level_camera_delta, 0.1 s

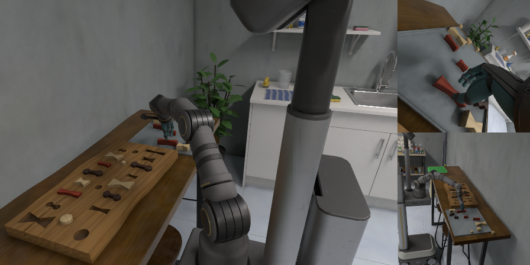R -137 531 1069, 0 100 0, 26 0 97, 26, tips 13 20 105, 20 59 106, 6 59 105. Base. Camera 580, 0 43 90, 100 -1 0

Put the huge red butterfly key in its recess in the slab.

R499505500500499500498t499503500i500497500m500498500 B500500500
